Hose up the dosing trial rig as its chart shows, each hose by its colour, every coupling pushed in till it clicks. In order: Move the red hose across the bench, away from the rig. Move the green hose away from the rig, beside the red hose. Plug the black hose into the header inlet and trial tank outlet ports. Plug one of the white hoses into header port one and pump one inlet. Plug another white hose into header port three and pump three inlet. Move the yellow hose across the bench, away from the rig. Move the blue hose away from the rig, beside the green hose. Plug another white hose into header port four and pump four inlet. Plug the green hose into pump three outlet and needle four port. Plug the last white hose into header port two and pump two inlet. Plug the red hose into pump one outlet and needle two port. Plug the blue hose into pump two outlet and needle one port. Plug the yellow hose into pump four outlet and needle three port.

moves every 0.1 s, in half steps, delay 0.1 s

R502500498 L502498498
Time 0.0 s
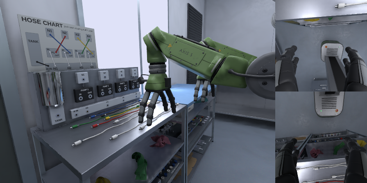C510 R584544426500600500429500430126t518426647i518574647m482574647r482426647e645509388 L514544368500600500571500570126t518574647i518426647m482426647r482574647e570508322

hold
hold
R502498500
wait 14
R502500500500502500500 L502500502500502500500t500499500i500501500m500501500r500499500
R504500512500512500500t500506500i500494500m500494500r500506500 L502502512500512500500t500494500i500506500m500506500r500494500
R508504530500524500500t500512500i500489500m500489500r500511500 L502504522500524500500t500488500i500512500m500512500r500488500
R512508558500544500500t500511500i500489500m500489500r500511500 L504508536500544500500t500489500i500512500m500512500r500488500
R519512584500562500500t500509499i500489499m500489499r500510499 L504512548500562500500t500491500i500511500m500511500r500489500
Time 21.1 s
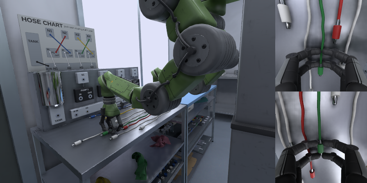C510 R532578491501600502424500565009t518486630i518511631m482509629r482490630e576528428 L461579406498600498577500436001t518509631i518492631m482490631r482509631e514524350

R502506498t500505497m500494497r500507496
Rt500506497i500491496r500508496
Rt500504498i500494497m500496498r500505497 Lm500509495r500491495
Rt500501500i500498500m500499500r500501500 Lt500498498i500504497m500504497r500497497
Rt500499500i500501500m500501500r500499500 Lt500505499i500495499m500496499r500504499
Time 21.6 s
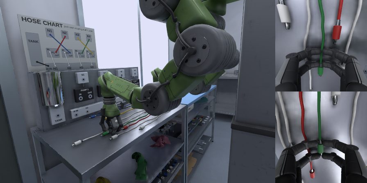C510 R532578491501600502424500565009t519486630i518511630m482509629r482490630e576528428 L461579406498600498577500436001t518509631i518492631m482490631r482509631e513524350

Rt500498500i500502500m500502500r500498500 Lt500508500i500490500m500492500r500508500
Rt500497500i500503500m500503500r500497500 Lt500508500i500490500m500492500r500509500
Rt500497500i500503500m500503500r500497500 Lm500494501r500506501
Rt500496500i500505500m500507500r500494500 Lt500502500i500497500
Rt500498500m500506501r500493501 Lm500499500
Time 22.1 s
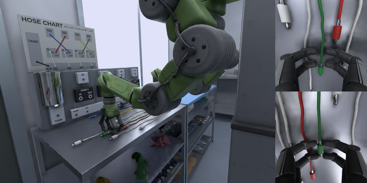C510 R532579491502600502424500565015t518483630i518514630m482511629r482487630e576529428 L461579406498600498577500436019t518518631i518483631m482482630r482518630e513524350

Rt500500501m500505501r500493501
Rt500501500r500497501
Rt500501500r500500501
Rr500501500 L500498498
R502494498 L500494498
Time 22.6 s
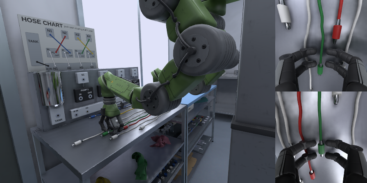C510 R532579491502600502424500565020t519482631i518518631m482517630r482481631e576529428 L461579406498600498577500436021t518518631i518482631m482482630r482518631e514524350

R502486498 L502486498
R500474502 L500476502
R496460508 L498462510
R490452522498500500500t500496500i500504500m500505500r500496500 L494454526t500504500i500496500m500496500r500504500
R480454548496500502500t500490500i500510500m500510500r500491500 L488454554502500498500t500509500i500491500m500491500r500509500e466482544
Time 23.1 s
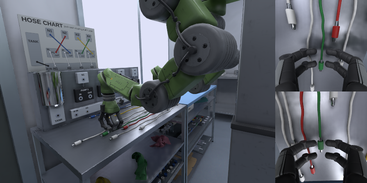C510 R532575491502600502424500565020t519482630i518518631m482517630r482481631e576527429 L461575407498600498577500436021t518518631i518482631m482482630r482518631e513522351

R474458570t500485502i500515502m500515502r500486502 L485458582504500496500t500514502i500486502m500486502r500514502e454480564
R475462582498500502500t500485507i500518509m500518510r500483509 L489462602t500514507i500483509m500483509r500517509
R477462586t500484515i500515515m500515515r500485515 L495462610t500516514i500485514m500485514r500515514
R483460586t500483514i500517513m500517513r500482513 L501460610t500517513i500482512m500482513r500518512
R485458584t500483508i500518507m500518507r500482507 L505458606t500518508i500481507m500482507r500518507
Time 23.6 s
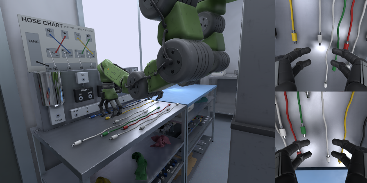C510 R525563510500600499424501565059t519463638i518538639m482538639r482462639e565518447 L458563430500600499577499436058t518537638i518463639m482463639r482537639e502515369

R485464582500500500500t500483502i500519502m500519502r500481502 L503466602502500498500t500518503i500481503m500481503r500519503
R482478576498498496500t500482500i500519501m500519501r500481501 L497482596500500496500t500517501i500481501m500481501r500519501
R476506564496498492500t500484500i500518500m500518500r500482500 L487508580494500492500t500519500i500482500m500482500r500519500
R472526550492500490500t500488500i500514500m500514500r500486500 L480526560492500490500t500512500i500486500m500486500r500514500
R478528530494500490500e476482534 L482528538494500490500t500508500e466482552
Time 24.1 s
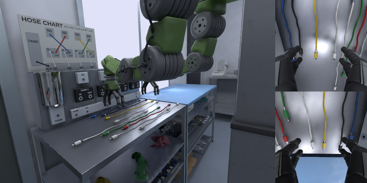C510 R521556530503600497423504564110t519437647i518564647m482563647r482436647e555507468 L458556455503600497577496436109t518562647i518437647m482437647r482563647e492502392

R486520514498500494500t500495500e478478524 L488520516498500494500t500503500
Re488488514 L496508500
R500496496502500500500 L500498496502500500500
hold
R500500496500500500500
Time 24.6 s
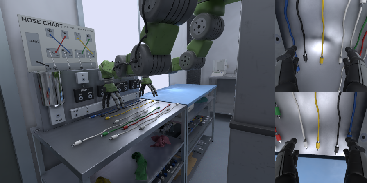C510 R517562537509599492424512564126t519426647i518575647m482574647r482426647e551502474 L454562463509599492576488436126t518574647i518426647m482426647r482574647e487499400

R500500498
hold
hold
hold
R500496492 L502496494
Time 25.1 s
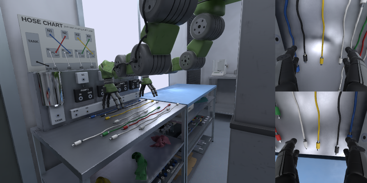C510 R517562537509599492424513564126t519426647i518574647m482574647r482426647e550502475 L454562463509599492576488436126t518574647i518426647m482426647r482574647e487499400

hold
L500498494
hold
hold
R502508496 L500510498
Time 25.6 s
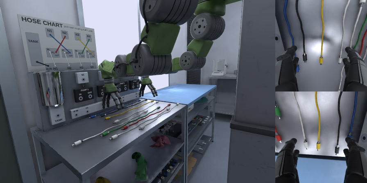C510 R517562536509599492424512564126t519426647i518574647m482574647r482426647e550503474 L454562463509599492576488436126t518574647i518426647m482426647r482574647e487499400

R502518498 L500520498
R500528498 L500528498
R500530498 L500530498
R500526498 L500526498
R500520498 L500520498
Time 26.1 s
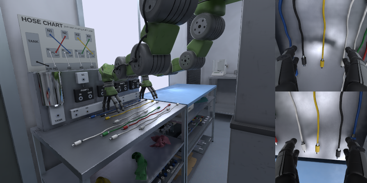C510 R517568536509599491424513564126t519426647i518574647m482574647r482426647e550505474 L454568463510599492576487436126t518574647i518426647m482426647r482574647e487501401

R500516496 L500518496
R504514494 L504514494
R514508486 L514508484
R524502478 L524504476
R530496472 L532498470
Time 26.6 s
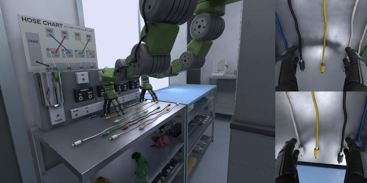C510 R518573536509599492424513564126t519426647i518574647m482574647r482426647e551508473 L455572462509599492576488436126t518574647i518426647m482426647r482574647e488504399

R530490472 L532490470
R520472482 L520472480
R506456492 L508458492
R498456498 L500458500
R498466500 L498468500
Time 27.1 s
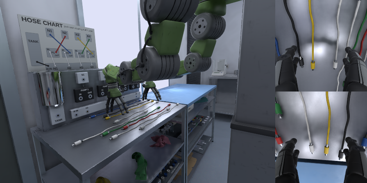C510 R524567531509599492424512564126t519426647i518574647m482574647r482426647e556510468 L461567457509599493576489436126t518574647i518426647m482426647r482574647e492506393

R498480500 L498480500
hold
hold
hold
R500500500t500503500i500497500m500497500r500503500 L498500498t500497500i500503500m500503500r500497500
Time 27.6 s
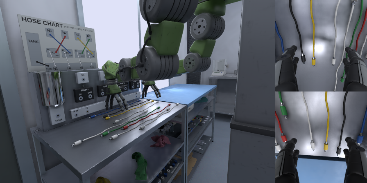C510 R523563531509599492424512564126t519426647i518574647m482574647r482426647e555508469 L461563457509599492576488436126t518574647i518426647m482426647r482574647e492503394

R496502502502500502500t500509500i500491500m500491500r500509500 L494502502502500502500t500492500i500508500m500509500r500492500
R490504508504500502500t500512500i500488500m500488500r500512500 L490504506502500504500t500489500i500511500m500511500r500489500
R486506510506500504500t500510499i500490499m500489499r500510499 L486506508504500506500t500490499i500511499m500511499r500490499
R486508512506498504500t500508499i500490499m500489499r500510499 L484510510504500506500t500492499i500510499m500510499r500490499
R484510514506500504500t500505500i500489500m500489500r500510500e496500504 L482510510504502506500t500494500i500511500m500511500r500490500e492512510
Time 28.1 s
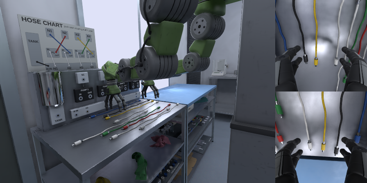C510 R521564533508600494424510564109t519438647i518562647m482562647r482438647e554508470 L459564459507600493576491436109t518563647i518437647m482438647r482563647e491504395

R484510514506500506500t500505500i500488500m500488500r500512500 L482510510504502506500t500495500i500512500m500512500r500489500
R484510514506500506500t500506500i500488500m500487498r500512500 L482510510504500506500t500494500i500512500m500513500r500488500
R484508514506500504500t500507500i500488496m500488495r500511497 L482508512504500508500t500493500i500512496m500512496r500489498
R484508514506500504500t500508500i500488491m500487489r500512491 L482510512504502508500t500492500i500512491m500512490r500488492
R484506514506498504500t500509500i500487485m500487486r500513486 L482508512t500492500i500513485m500513485r500488487
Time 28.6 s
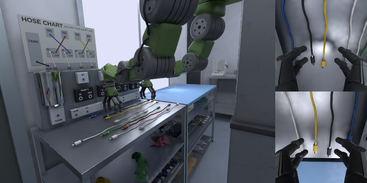C510 R517568538504600499423504564082t519447647i518545646m482543644r482454646e553509471 L453567463501600496576497435082t518553647i518455646m482456646r482546646e490506397

R484504514t500509496i500489487m500489489r500512487 L482504512504500504500t500491497i500511488m500511488r500488486
R482502514502500502500t500509492i500490492m500492494r500510492 L480502512t500491493i500510492m500510493r500490491
R482500512t500509489i500497497m500498498r500503496 L482500512t500491490i500503498m500503498r500497496
R486498508t500512488i500496500m500497500r500503499 L486498508t500488487i500504499m500503499r500497499
R492496504t500511491r500502500 L492498504t500489491r500497500
